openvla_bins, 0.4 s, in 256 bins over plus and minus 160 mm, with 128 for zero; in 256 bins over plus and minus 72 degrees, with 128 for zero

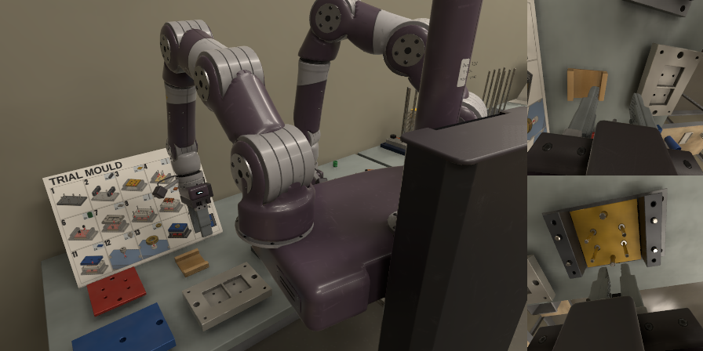R 110 104 947, 5 90 44, 83 -28 48, 18. L -161 140 918, 19 96 22, 51 10 -86, 45. Base. Camera 644, -5 -90 -44

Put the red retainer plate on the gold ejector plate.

124 129 126 129 125 127 48 128 128 129 128 128 128 122 128 128 128
